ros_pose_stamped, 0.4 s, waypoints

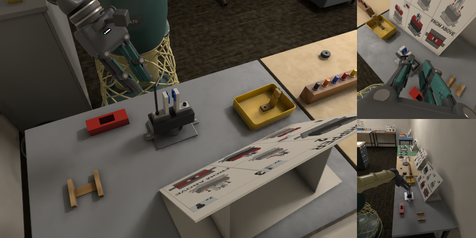R 668 -61 203, 42 40 -81, 58 -81 -10, 25. Camera 1069 -88 601, -55 17 -81, 30 96 0
pose: {position: {x: 0.6681, y: -0.0608, z: 0.2030}, orientation: {x: -0.912, y: -0.276, z: -0.271, w: 0.139}}
gripper: {position: 0.0250}

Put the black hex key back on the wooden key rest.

pose: {position: {x: 0.6675, y: -0.0598, z: 0.1796}, orientation: {x: -0.813, y: -0.442, z: -0.337, w: 0.173}}
gripper: {position: 0.0220}
